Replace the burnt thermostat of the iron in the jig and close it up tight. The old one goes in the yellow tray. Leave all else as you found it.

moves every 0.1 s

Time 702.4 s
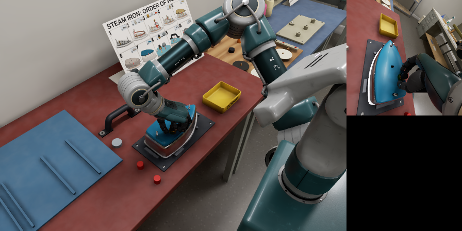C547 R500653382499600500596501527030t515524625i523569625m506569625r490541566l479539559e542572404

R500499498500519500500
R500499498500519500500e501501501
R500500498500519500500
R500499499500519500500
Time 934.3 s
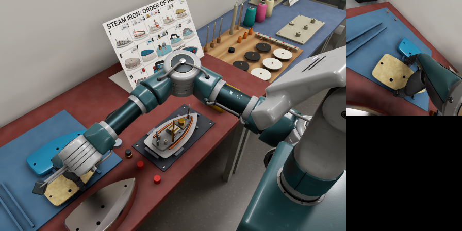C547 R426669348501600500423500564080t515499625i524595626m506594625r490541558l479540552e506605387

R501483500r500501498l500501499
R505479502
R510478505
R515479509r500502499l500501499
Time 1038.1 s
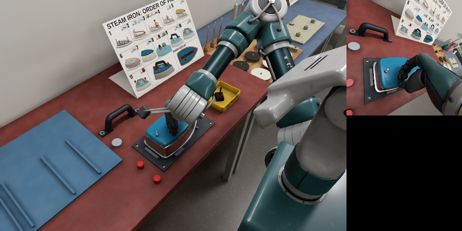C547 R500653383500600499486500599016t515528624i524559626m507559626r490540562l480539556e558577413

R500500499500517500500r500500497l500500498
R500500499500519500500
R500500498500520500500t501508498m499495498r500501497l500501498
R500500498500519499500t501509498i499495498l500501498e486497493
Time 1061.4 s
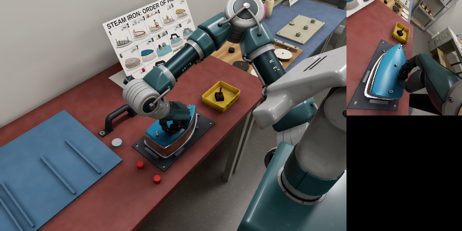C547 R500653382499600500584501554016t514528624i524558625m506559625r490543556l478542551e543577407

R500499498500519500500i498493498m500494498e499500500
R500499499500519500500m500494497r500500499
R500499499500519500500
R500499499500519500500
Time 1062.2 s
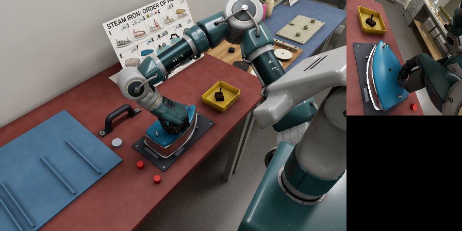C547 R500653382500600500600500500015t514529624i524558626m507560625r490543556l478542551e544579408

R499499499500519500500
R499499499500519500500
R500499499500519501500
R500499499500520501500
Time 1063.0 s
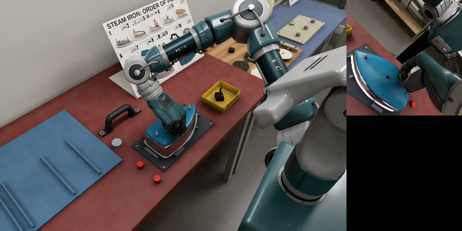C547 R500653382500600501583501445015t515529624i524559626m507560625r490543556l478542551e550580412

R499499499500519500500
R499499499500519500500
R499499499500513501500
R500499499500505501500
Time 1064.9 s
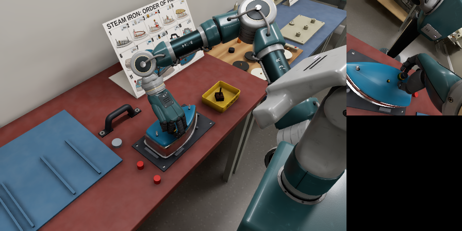C547 R500653382500600500567501426031t515524624i524570625m507569625r490541564l479539557e555582415

R501500499500490500500r500500502l500500502
R501500499500484500500l500500502
R500499499500481500500
R500499499501480500500
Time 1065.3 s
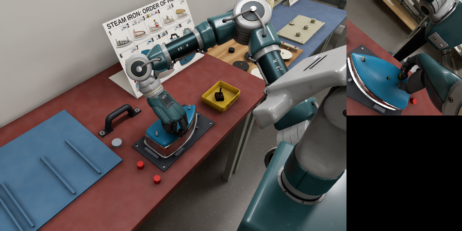C547 R500653382499600500583500444031t515524624i524569625m507569625r490541566l479539559e552582414

R501499498501481500500
R501500498500481500500
R500500499500481500500
R500500499500481500500
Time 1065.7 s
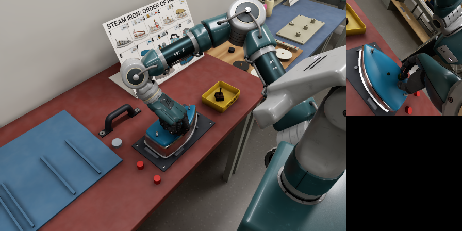C547 R500653382499600500595501470031t515524624i524569625m507569625r490541566l479539560e547582412

R500499499500481500500
R500499498501481500500
R501499498501481500500e493496495
R501500499500481500500
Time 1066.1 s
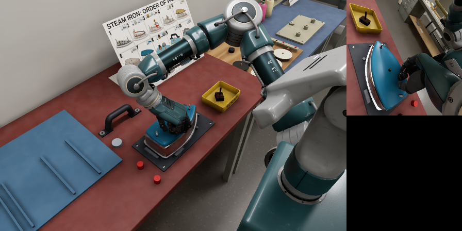C547 R500653382499600500600501498031t515524624i524569625m507569625r490541566l479539560e544581410

R501500499500481500500
R500500499500481500500
R500499499501481500500
R500499499501481500500
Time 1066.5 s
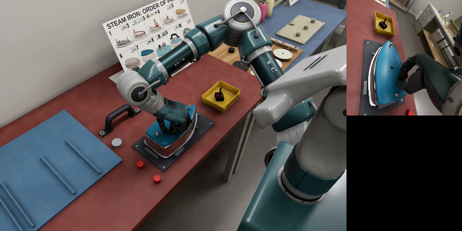C547 R500653382499600500596501527031t515524624i524569625m507569625r490541566l479539560e543581409

R500499499500481500500e499496497
R500500499500481500500e500488492
R500499499500481500500e501486492
R500499499500481500500
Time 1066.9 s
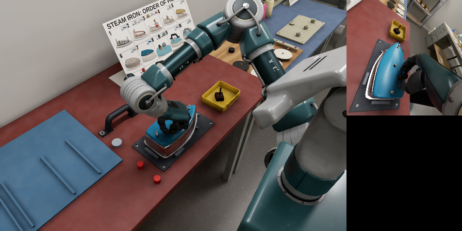C547 R500653382499600499584501554031t515524624i524569625m507569625r490541566l479539560e543577407

R500500500500481500500
R500500499501481500500
R501500498501481500500
R501499498500481500500
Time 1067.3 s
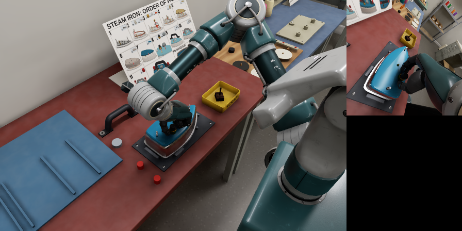C547 R500653382500600499565501576031t515524624i524569625m507569625r490541566l479539560e544576407

R500499499500481500500
R500499499500481500500e507497501
R500500499500481500500
R500500499500481501500
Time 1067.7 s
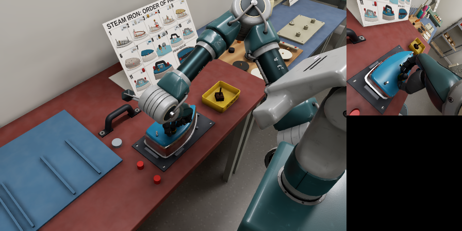C547 R500653383500600499541501591031t515524624i524569625m507569625r490541566l479539560e547576408

R500500499500481501500
R500499498501481500500
R500499498501481500500
R500500498500481500500
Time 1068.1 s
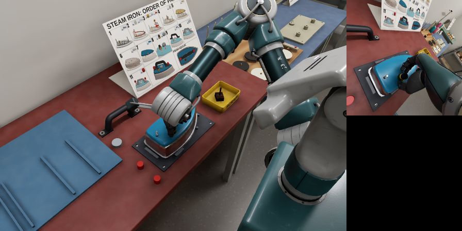C547 R500653383500600499513501599031t515524624i524569625m507569625r490541566l479539560e551576410

R501500499500481500500
R500500499500481500500e516501506
R500499499500481500500
R501499498500484500500
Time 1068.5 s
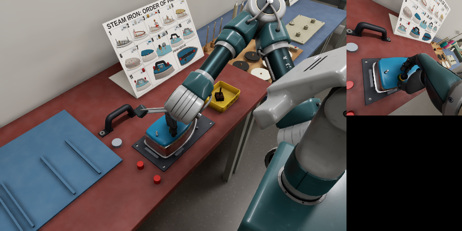C547 R500653383501600499484501599031t515524624i524569625m507569625r490541566l479539560e557577413

hold
R500500499500498500500
hold
hold
Rt500504500i500496500m499497500
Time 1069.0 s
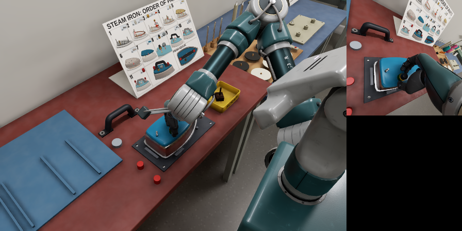C547 R500653383501600499480501598031t515524624i524569625m507569625r490541566l479539560e559578413

Rm499496500
Rt500504500i500496500
Rt500499500i500496500m500496500
Ri500496500m500496500
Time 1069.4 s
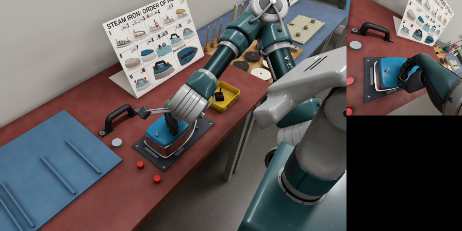C547 R500653383501600499480501598023t515527624i524564625m506565625r490541566l479539560e559578413

Ri500496500m500496500
Ri500495500m500496500
Ri500495500m500496500
Ri500495500m500496500
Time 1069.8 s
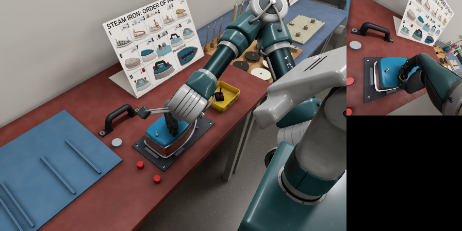C547 R500653383501600499480501598019t515525624i524559626m506560625r490541566l479539560e559578413

Ri499500500m500496500
Rt500505499i499497499m500499499
Rt501512498i498494498m500496498r500500498l500500498
Rt501515497i499492497m500495497r500500497l501500497
Rt501513497r500500497
R501499499500503500500t501513497i498491497m500493497r500500497l501501497
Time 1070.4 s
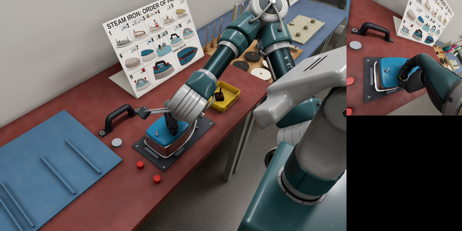C547 R500653383501600499480501598015t515528624i524558625m506559625r490541563l479539557e559578413

R501499499500510500500r500500497
R501500498500517500500r500500497l500500498
R501500498501519500500r500500497l500500498
R501500498501519500500t501514496m499492497l500500498
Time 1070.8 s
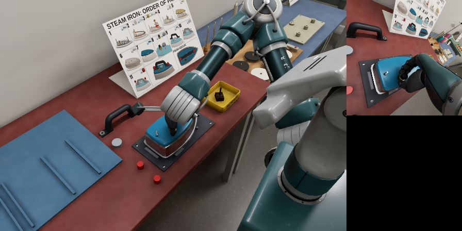C547 R500653383500600499501501600015t515528624i524558626m506559625r490540560l479540554e554577412

R500500498500519500500r500501497l500501498e488497494
R500499498500520500500t501515496i498490497
R501499498500520500500t501514496i499491497l500501499
R500500499500519500500t501513497m500493497r499501499l500501499
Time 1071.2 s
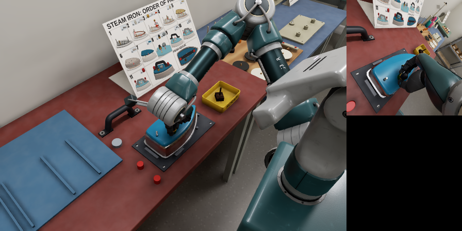C547 R500653383500600499531501595015t515529624i524558626m506559625r490541557l479541552e549576409

R500499499500519500500m500492497
R500499499500519500500i498492497m500493497r500501499
R500499498500519500500r500501499
R500499498500519500500e493499497
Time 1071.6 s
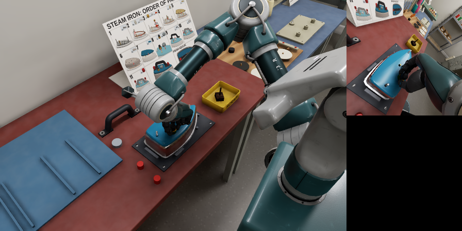C547 R500653383499600499556501583015t514528624i525557625m506559625r490542556l478542551e546577408

R500500498500519500500t503514496m500492496
R500500498500519500500
R500500498500519500500t503516496i497491497m500490496
R500499498500519500500t504518494i497490496m499489495
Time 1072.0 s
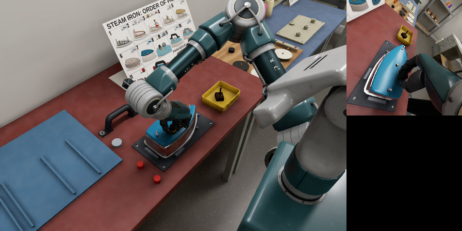C547 R500653383499600499578501563014t514529624i524557625m507559626r490543556l478542551e543577407

R500499498500519500500
R500500498500517500500
R500500498500512500500m500488494
R500499498500508500500
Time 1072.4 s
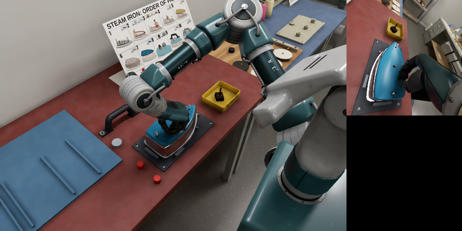C547 R500653382499600500590501543014t512530624i524557625m506560626r490543556l478542551e542578407

R500499498500507500500e501499499
R500500499500498500500t507518495i497489496
hold
hold
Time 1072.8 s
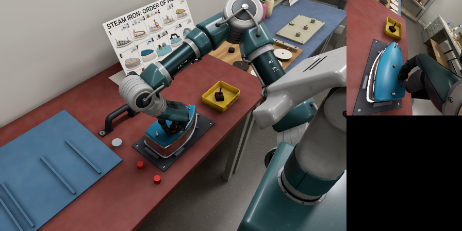C547 R500653382499600500591501542014t513529624i524558626m507559626r490543556l478542551e543577407

hold
Rt508518495
Rt509524492i497486495m499486493
Rt509531488i497482493m498482491
Rt509531487i497482492
Rt509531487i496482492
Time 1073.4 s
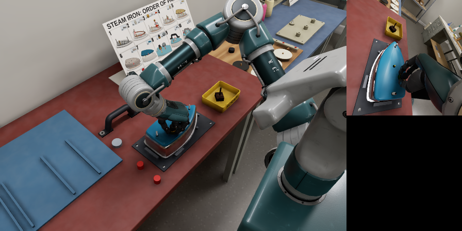C547 R500654382499600500591501542010t514531624i525557626m501555624r490543556l478542551e543577407

R500499499500501500500m504487493
R501499499500504500500i495481491
R501499499501506500500
R500500501501507500500t505530487i494478490
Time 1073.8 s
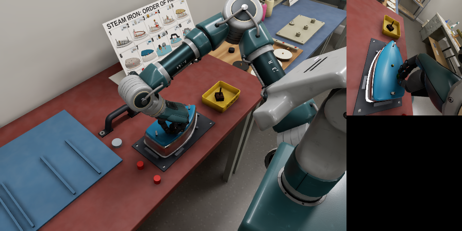C547 R500653382500600500593500537011t517530624i528558626m506556625r490543556l478542551e542578407

R500500502500507500500
R500499502500507500500
R500499502501507500500
R500499501501507501500
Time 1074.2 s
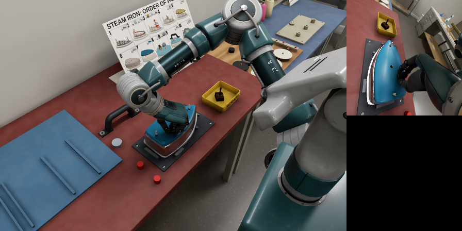C547 R500653382500600500596500527011t515530624i529557625m506556625r490543556l478542551e542578407

R500499501501507501500
R500499501500507500500t508530487i490479490
R500499501501507500500
R500499501501507500500
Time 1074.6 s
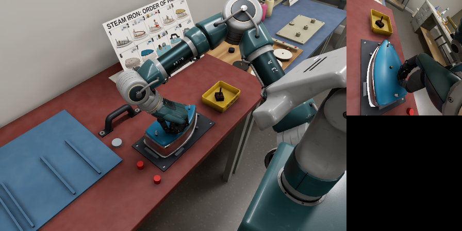C547 R500653382500600500599500517012t513530624i527557626m506557625r490543556l478542551e543578408

R501499501501507500500
R501499501501507500500
R501499501501507501500t511531487
R501499500500507501500
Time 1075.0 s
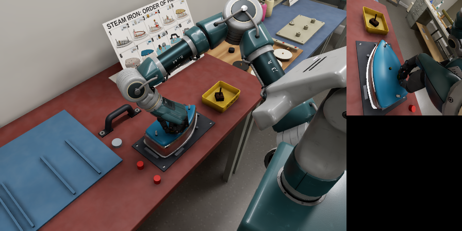C547 R500653382499600500600501507011t512530624i527556625m506557625r490543556l478542551e543579408

R500499500501508500500
R500499500501508500500t513531486
R500499500501507500500
R501499500501505500500
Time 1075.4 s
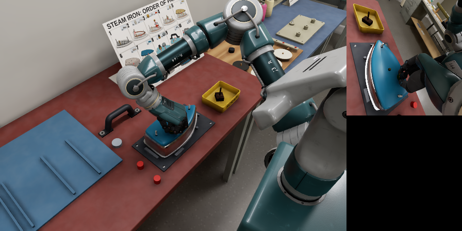C547 R500654382500600500600500498012t512530623i527556625m506557625r490543556l478542551e544579409

R501499500501503500500
R501499500500503500500t514531486i493478489
R501499500500503500500
R501499500501503500500
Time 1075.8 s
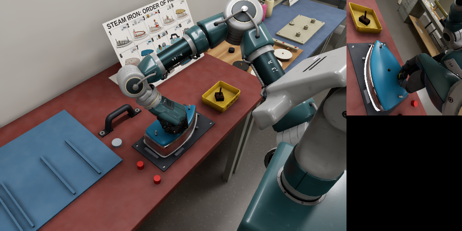C547 R500654382500600499600500494013t514529624i523558626m506556624r490543556l478542551e544580409

R501499500501503500500i497479490
R500499500501503500500
R500499500501503501500i500479491m500489494
R500498500501503501500t509533486i504482493
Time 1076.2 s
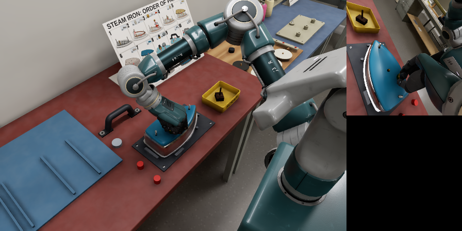C547 R500654381499600500600501491013t519528624i526558626m507554623r490543556l478542551e544580409

R500498501501503500500t507533486i499479491m499491496
R501498502500503500500t506533486i492477489
R501498502500503500500t506533486i495477489
R501498500501505501500i498478490m500490495
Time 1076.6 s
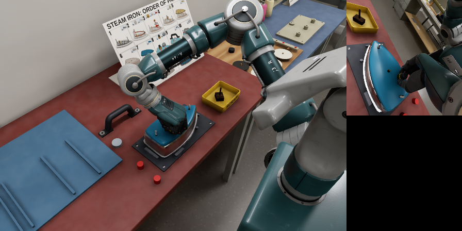C547 R500654382500600500599500487013t516529624i522558626m506555624r490543556l478542551e545580409

R501498500501506501500
R500498500500505500500
R500498501500504500500t508533486i503481492
R500498501501503500500
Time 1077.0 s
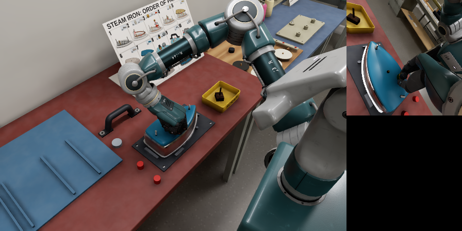C547 R500654382500600499598500481013t516529624i521559626m507555624r490543556l478542551e545580410

R501498501501503501500t507533486i501479491
R501498502501503501500
R501498503501503500500t505533486i494477489m499492495
R501498502501505500500
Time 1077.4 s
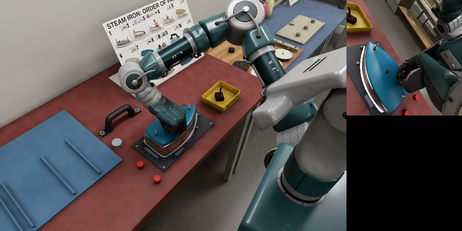C547 R500654381500600500597500476011t516529624i528556625m507554624r490543556l478542551e545580410

R501498502501506500500
R501498502501507500500
R501498501501507500500
R501498501501507500500
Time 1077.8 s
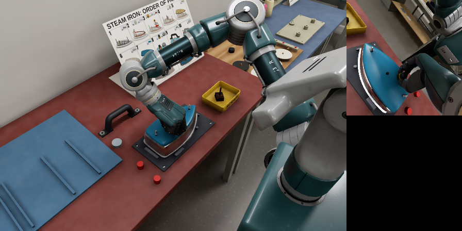C547 R500654381500600500594500467011t514529624i527556625m506555624r490543556l478542551e546581411

R501498501501507501500t509532486
R501498501501507501500
R502498501500507500500
R501498501500507500500t512532486i492479490e504497501
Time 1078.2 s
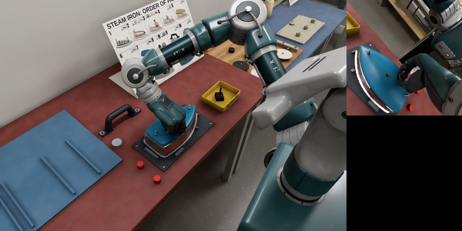C547 R500654382500600499591500457011t512530624i527555625m507556624r490543556l478542551e548581412

R501498501501507500500
R501498500501507500500
R501498500501507501500
R501498500501506501500t515533486i494478489
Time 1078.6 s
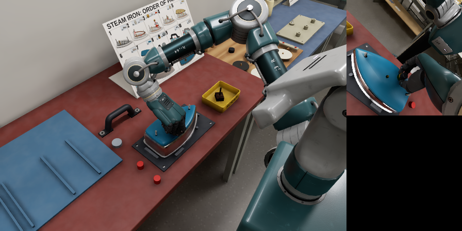C547 R500654382500600500586500449012t511529623i525557625m507556624r490543556l478542551e549580412

hold
R501498500500503500500
R501498500500503500500t516533485i497479490m499490496
R501498500501503501500
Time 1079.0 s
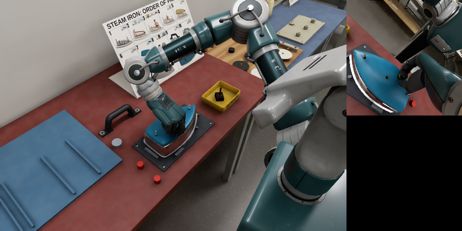C547 R500654381500600500584500446012t514529624i526556625m507556624r490543556l478542551e549580412

R501498500501503501500
R502498501501503500500i492477488
R502498502500503500500
hold
